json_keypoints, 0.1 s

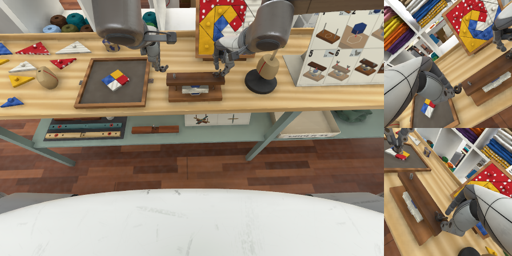R 576 -100 965, 2 4 -100, 87 49 4, 9, tips 16 33 134, 16 69 135, 6 47 79, -11 44 71. L 536 108 1023, 3 0 -100, -100 0 -3, 0, tips 17 -41 134, 18 -55 136, 7 -49 68, -11 -47 60. Base. Head 0 62. Camera 120 0 1390, 47 0 -88, 0 -100 0
{"right": {"points": [573.9, -105.1, 1084.5, 563.8, -107.2, 964.1, 589.1, -93.1, 965.2], "thumb": [15.6, 32.7, 134.1], "index": [16.5, 68.9, 135.5], "middle": [6.4, 46.8, 79.3], "ring": [-10.9, 43.6, 71.3]}, "left": {"points": [532.8, 108.5, 1143.4, 526.0, 108.2, 1023.2, 546.0, 108.3, 1023.7], "thumb": [17.0, -41.1, 134.2], "index": [18.2, -55.1, 135.5], "middle": [6.8, -48.8, 67.5], "ring": [-10.9, -46.8, 60.4]}, "base": [0.0, 0.0, 0.000], "head": [-0.001, 1.082]}

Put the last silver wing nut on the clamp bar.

{"right": {"points": [573.1, -105.1, 1093.7, 562.9, -106.1, 973.2, 588.4, -91.9, 974.5], "thumb": [16.0, 32.8, 134.1], "index": [15.9, 69.1, 135.4], "middle": [6.4, 46.8, 80.3], "ring": [-10.9, 43.6, 71.4]}, "left": {"points": [537.1, 104.5, 1141.6, 530.0, 104.0, 1021.3, 550.3, 104.6, 1021.9], "thumb": [25.8, -60.2, 127.4], "index": [20.7, -39.3, 129.1], "middle": [6.8, -48.3, 67.3], "ring": [-10.9, -46.9, 60.4]}, "head": [-0.001, 1.080]}
